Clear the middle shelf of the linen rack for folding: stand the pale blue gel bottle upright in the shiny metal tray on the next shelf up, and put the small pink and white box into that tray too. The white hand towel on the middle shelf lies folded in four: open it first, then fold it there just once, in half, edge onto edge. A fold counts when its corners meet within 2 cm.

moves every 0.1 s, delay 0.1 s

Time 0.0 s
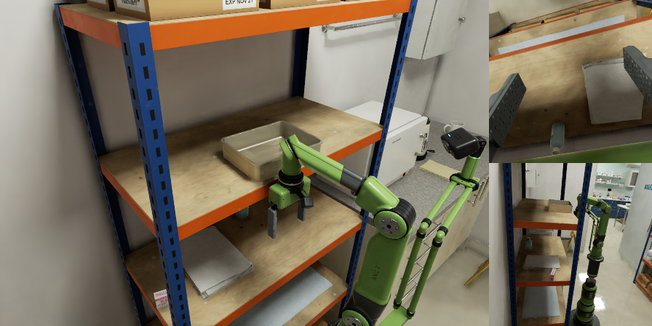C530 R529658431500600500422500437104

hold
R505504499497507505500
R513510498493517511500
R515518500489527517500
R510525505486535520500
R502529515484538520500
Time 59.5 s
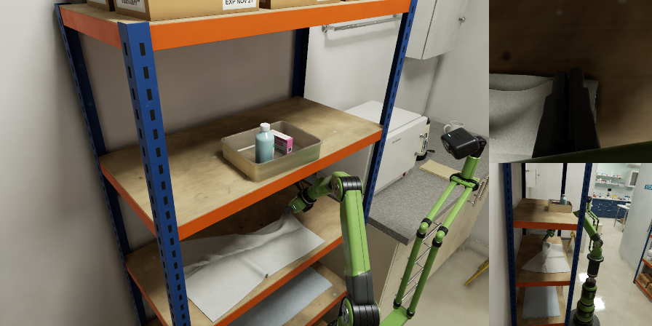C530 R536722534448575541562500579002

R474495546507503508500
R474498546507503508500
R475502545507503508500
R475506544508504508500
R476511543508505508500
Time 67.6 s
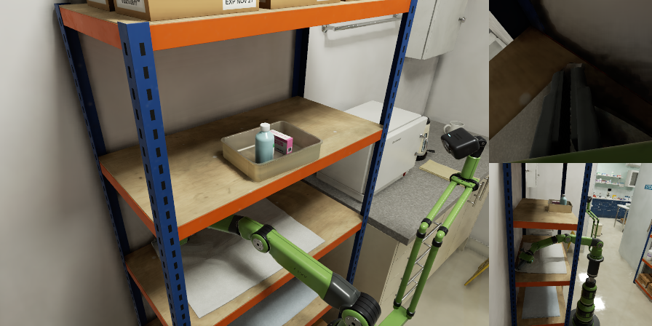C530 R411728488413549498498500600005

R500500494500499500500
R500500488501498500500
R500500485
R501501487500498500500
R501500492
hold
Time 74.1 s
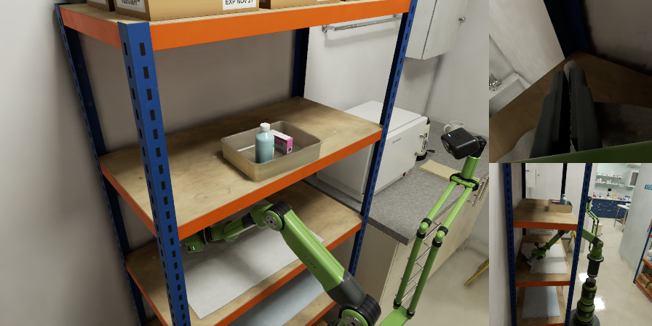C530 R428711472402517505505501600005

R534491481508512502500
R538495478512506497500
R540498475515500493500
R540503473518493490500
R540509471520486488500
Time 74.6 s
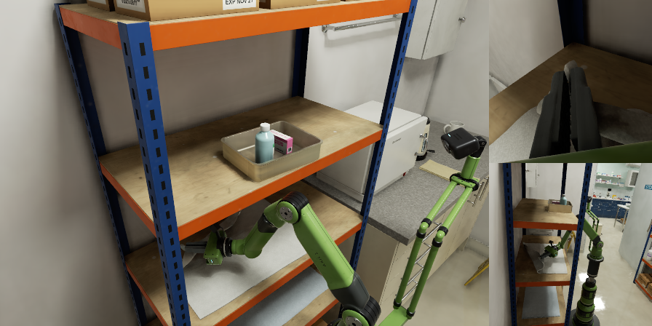C530 R448709460404521517512477597005

R540515470521479487500
R538520470521476487500
R537526471521473487500
R535529474519473487500
R529528480516476489500
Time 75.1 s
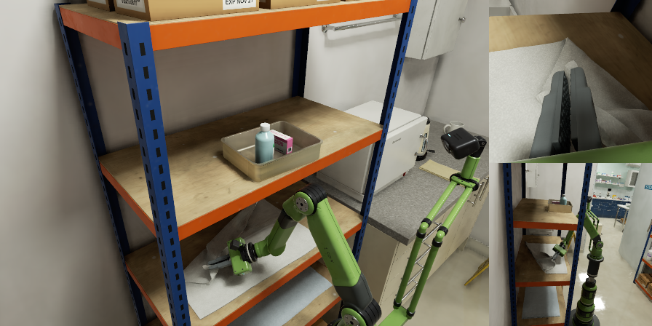C530 R469720445410541488465446576005

R522523486512482492500
R512514492506490496500
R504506497502496498500
hold
hold
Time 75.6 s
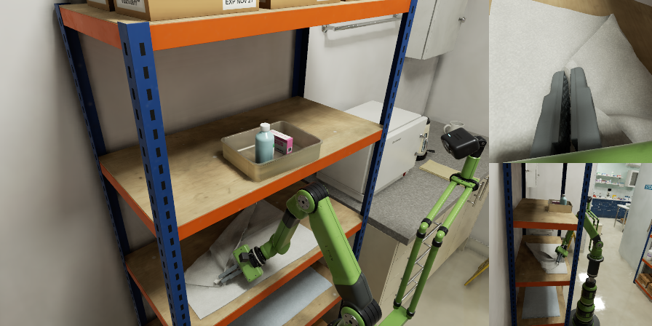C530 R475726441416550479449441563005

R500500500500499500500
R500500500500499500530
hold
hold
hold
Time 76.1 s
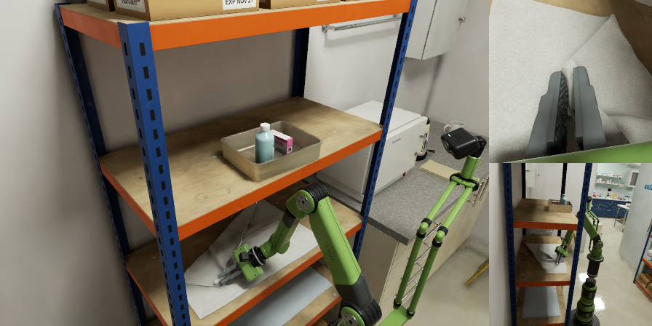C530 R475726441416550478449441563020

hold
hold
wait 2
R506496498
R512491497
R515486498
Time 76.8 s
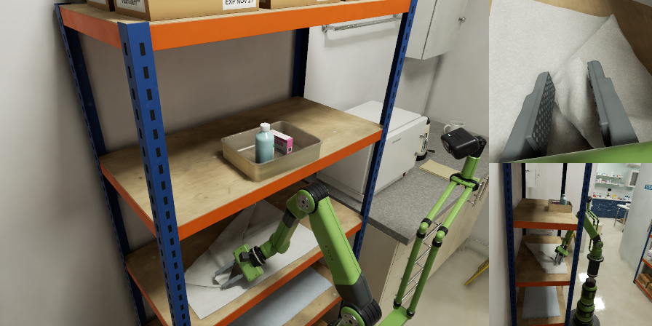C530 R477725441416550478449441563035

R514484499
R510484500
R507487500
R504492500
hold
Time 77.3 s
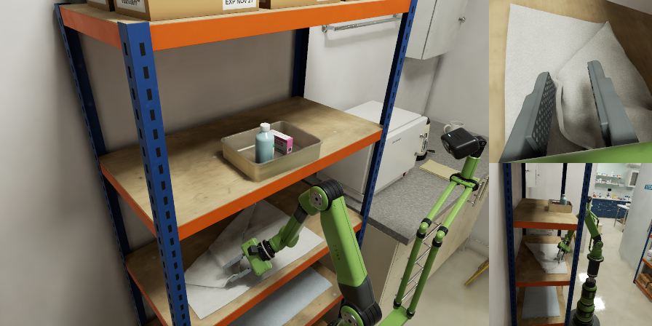C530 R482717440416550478449441563035

hold
hold
hold
hold
hold
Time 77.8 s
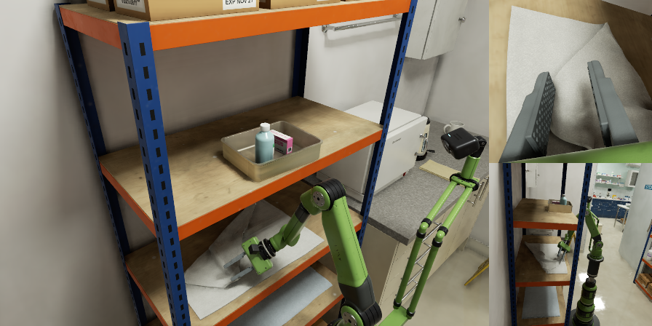C530 R483717440416550478449441563035

hold
hold
R502492518497506502511
R505485538494512504500
R509485553492516504500
R512490560491518503500
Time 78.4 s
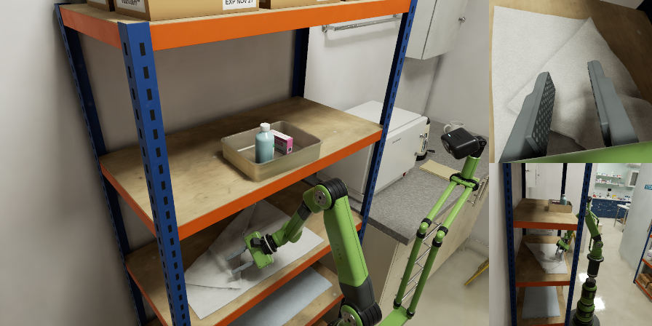C530 R484713451412545485459443571042

R517496564490518503500
R520501564490518502500
R522504564490518502500
R523505564490518502500
R523504564490517502500
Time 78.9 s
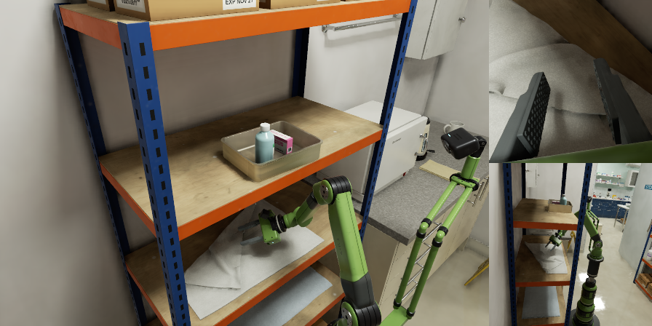C530 R495712486409540507488458590046

R523503565490517502500
R523504566491517502500
R522504565491517502500
R518505566490517502500
R514506567489518501500
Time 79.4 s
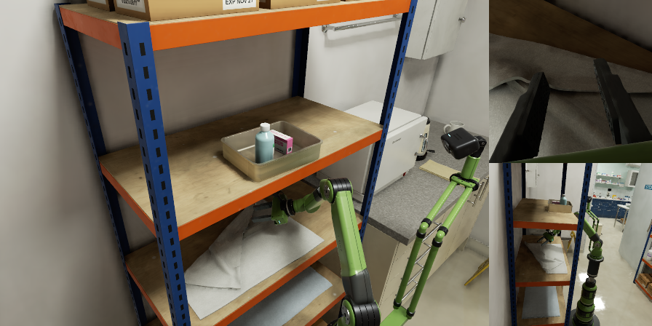C530 R507714521412540527518476595046

R510508565488519500500
R506509564488519499500
R502510560490519499500
R499509555491520500500
R498506543494518500500
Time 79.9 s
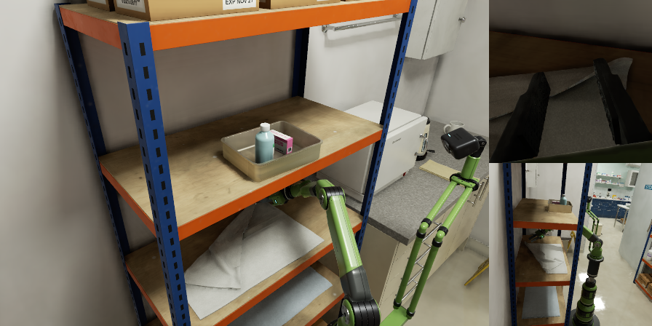C530 R511718552423547543546494589046

R498504533496514501500
R499502518498508501500
R499501507500503500500
hold
hold
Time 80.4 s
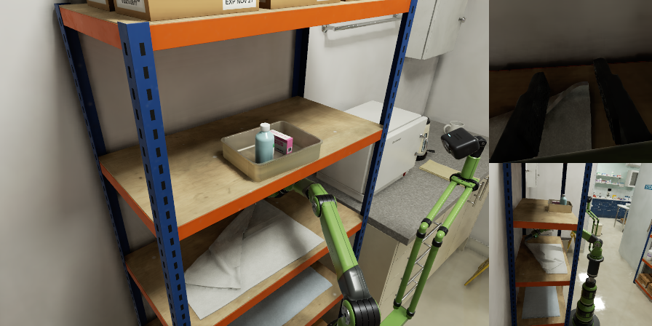C530 R511720566432550554563501578046

hold
hold
R499506502500505500493
R498512505500511500500
R498516507500514499500
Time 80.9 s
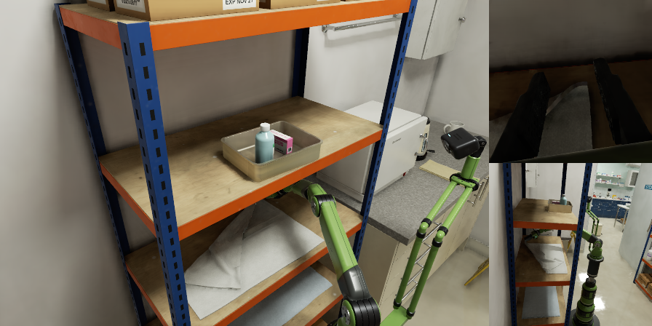C530 R510723567437550560569500573043

R500518507499515499500
R501517505499514499500
R502514503499511499500
R501508501499506499500
hold
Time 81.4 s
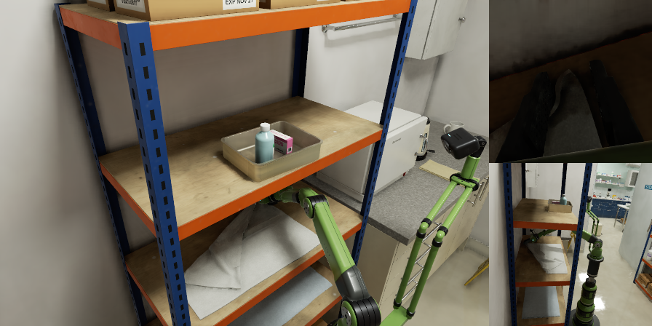C530 R511730570452552571583500556039

hold
R500500500500500500462
hold
hold
hold
hold
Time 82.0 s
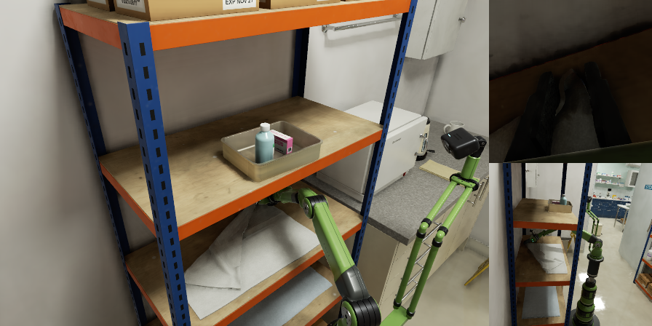C530 R511730570452552571583500556016

hold
hold
hold
hold
hold
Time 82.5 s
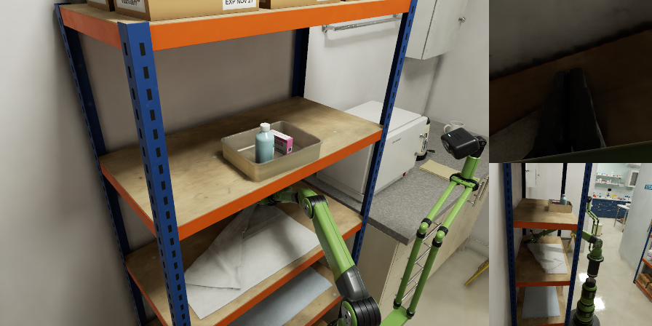C530 R511730570452552571583500556003

R503494496
R506487493
R507484492
R506487493
R504492496500501500500
hold
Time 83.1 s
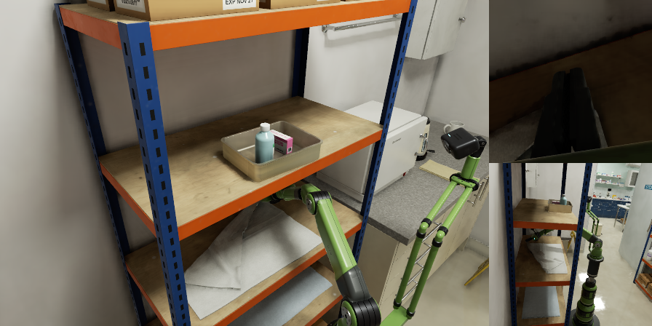C530 R514724566452552571583500556003

hold
hold
R505489493501498501500
R512477485502496502500
R518471478503495503500
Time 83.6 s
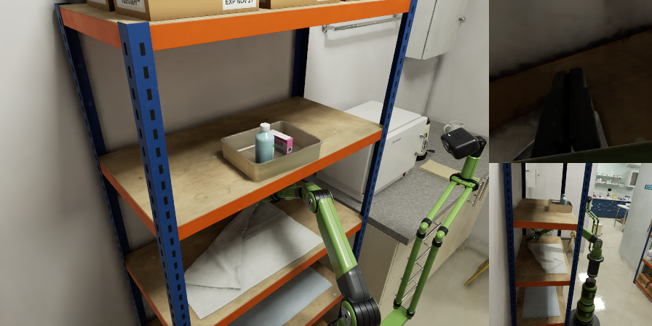C530 R514722565452551571583500556003

R522470473503495503500
R526472469503497503500
R528476467
R529483466500501501500
R531488464499502500500
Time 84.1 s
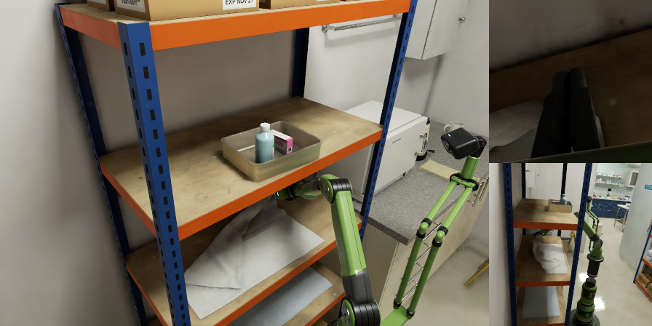C530 R527707551446545571579500561003

R533494463498504498500
R534500462497506497500
R533507462495507497500
R533513462493508496500
R532520464492508496500
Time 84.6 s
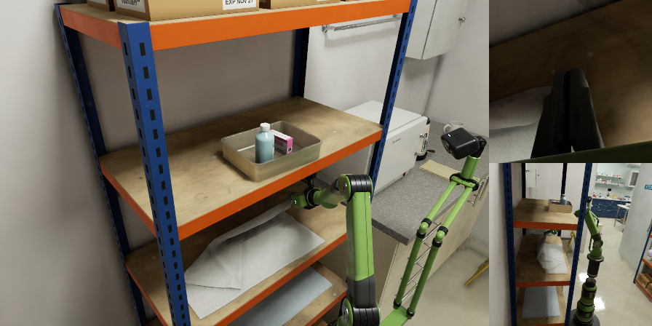C530 R546705528455550574585500552003

R531526465491508496500
R529531468490508495500
R525532472490508495500
R520530477491507496500
R515525482492505497500
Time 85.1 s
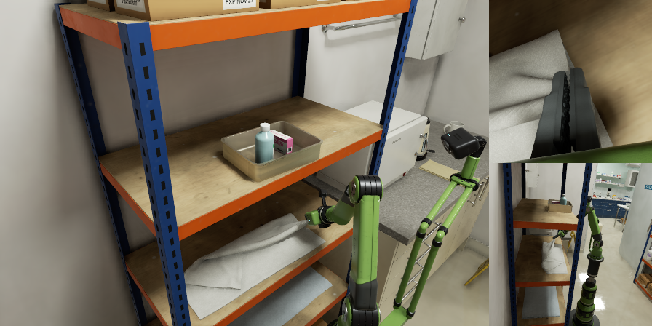C530 R560718513469563571591500540003

R508515490
hold
hold
hold
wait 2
R503503500497501499500
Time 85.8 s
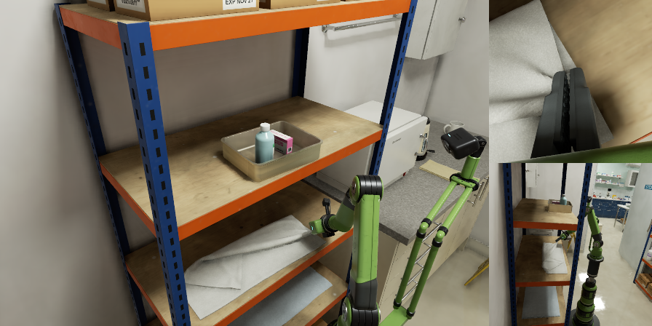C530 R564725508473569567593501537003

R505506500495501498500
R506507500495501497500
R507505500496501497500
R504503500
R502501500
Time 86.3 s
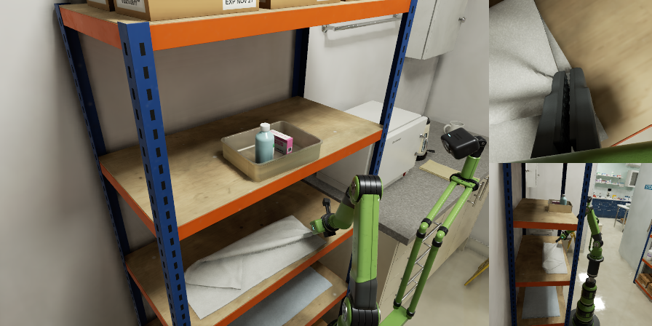C530 R567727508477574563593500536003

hold
hold
R500500500500500500540
R500500500500500500540
R500500500500500500540
R500500500500500500540
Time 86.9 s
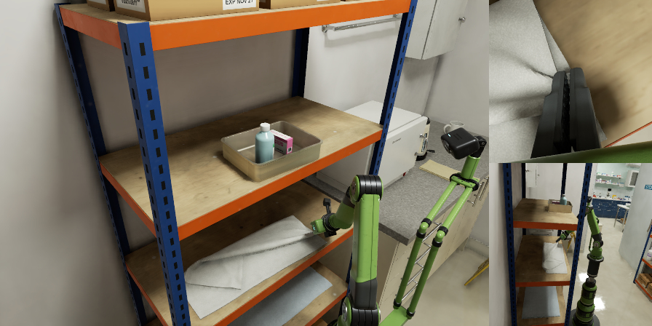C530 R567727508477574562593500536008

R500500500500500500534
hold
hold
hold
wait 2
R501495498499500500500
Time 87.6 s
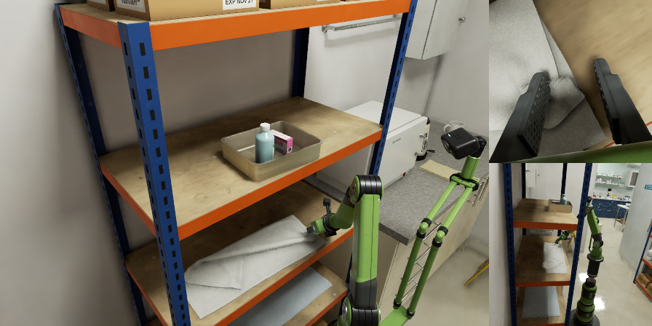C530 R567727508477574562593500536046

R502489495498499500500
R503486493497499500500
R504486492496500499500
R505487491496500498500
R505489491496500498500
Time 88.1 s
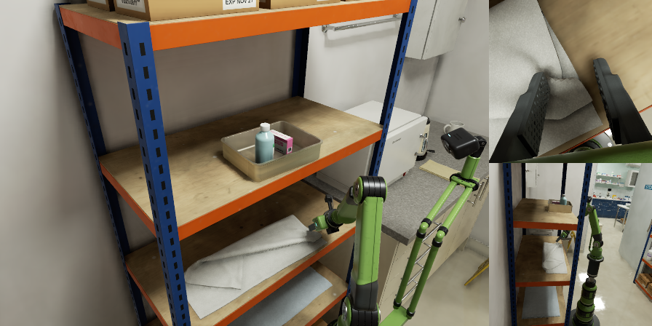C530 R568721504477578558593500536046

R505492493497501499500
R505494494497501499500
hold
hold
hold
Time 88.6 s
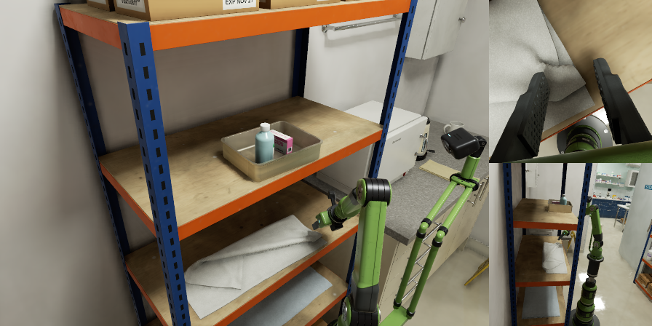C530 R571718501479581555593500536046

hold
R499505500499501500500
R498511500499502501500
R498516500498504501500
R499518500497504501500
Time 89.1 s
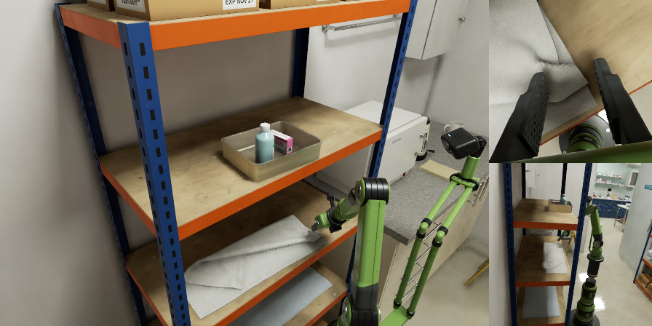C530 R570722501480582554595502533046

R499518500497504501500
R499517500498504500500
R499515500498503500500
R500511499498502500500
R500506500
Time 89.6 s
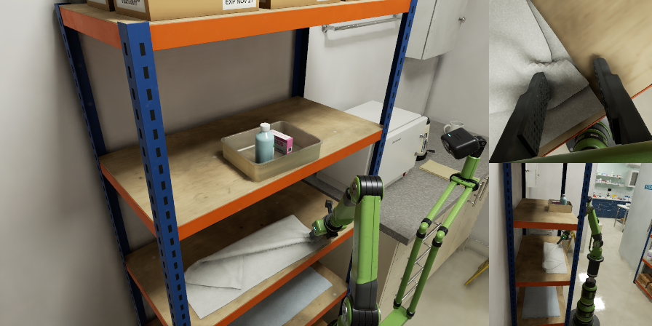C530 R569730502482584552596504527046

R500502500500501500500
hold
hold
R500500500500500500460
R500501500500500500460
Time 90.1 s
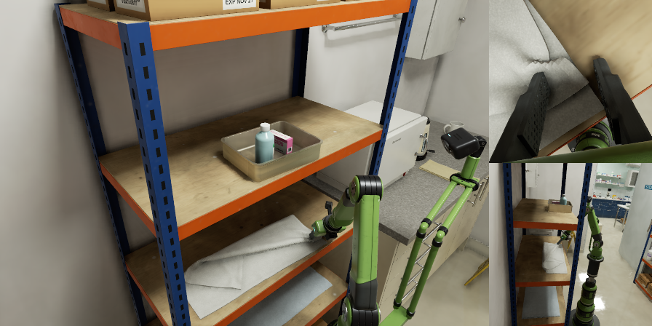C530 R569731501483584552597504526046

R500501500500500500460
R500500500500500500461
hold
hold
hold
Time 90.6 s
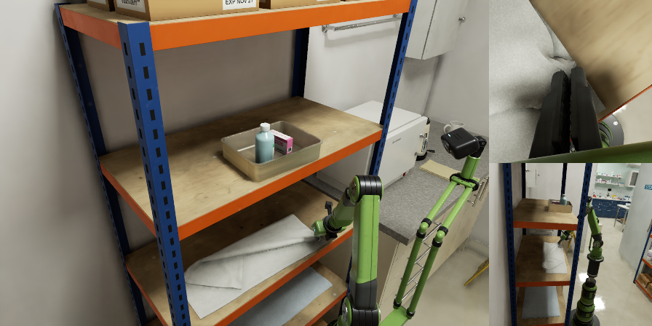C530 R569731501483584552597504526004

hold
hold
hold
R502499497500499499500
R505498494501498498500
R507497491501498497500
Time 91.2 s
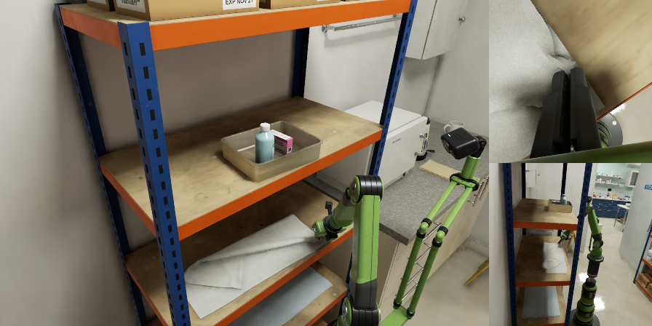C530 R570731500483584552596503527004

R507498491
R506500492500499499500
R505501493500499499500
hold
hold
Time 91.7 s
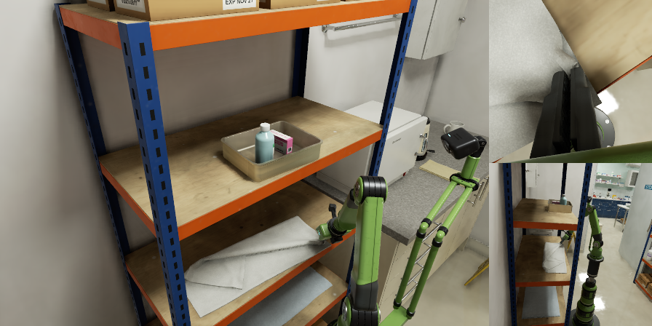C530 R573730496484584552596500529004

hold
R498490503503499501500
R496478506506499502500
R495470509508500502500
R494467510508500502500
R494465509508500502500
